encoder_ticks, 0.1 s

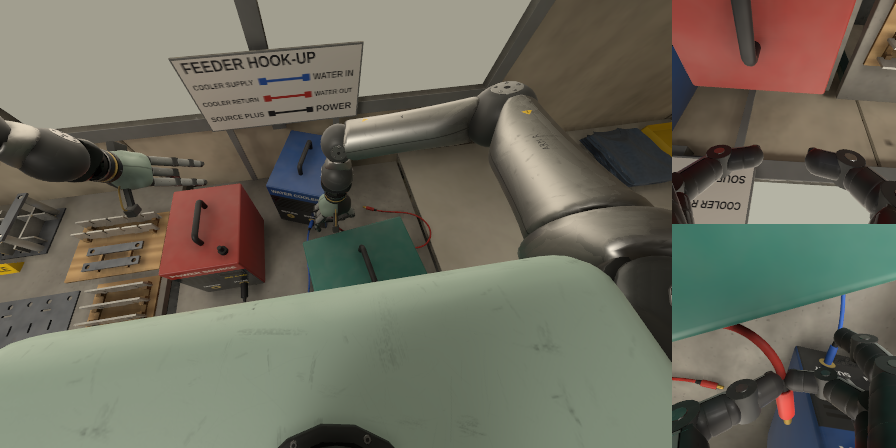R joints 79 21 -104 102 -72 -13 82, 446 -52 197, 0 4 -100, 5 100 4, 0, tips 0 -10 128, 23 50 152, 0 8 132, -23 51 152. L joints 93 78 -92 124 -69 -19 42, 532 372 389, 49 0 -87, 0 100 0, 30, tips 0 25 129, 23 -103 129, 0 -23 130, -23 -102 129. Torso joints 940. Base. Camera 117 -8 846, 44 -7 -90, -15 -99 0
2952,2289,867,3205,1226,1900,2986,0,0,-10,128,23,50,152,0,8,132,-23,51,152,3110,2938,1003,3454,1264,1828,2523,30,0,25,129,23,-103,129,0,-23,130,-23,-102,129,940,0,0,2048

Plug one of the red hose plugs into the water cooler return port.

2981,2186,822,3166,1204,1920,3114,0,0,-3,123,23,49,152,0,-6,122,-23,51,152,3106,2939,1000,3453,1271,1825,2519,30,0,25,129,23,-103,129,0,-23,131,-23,-102,129,943,0,0,2048
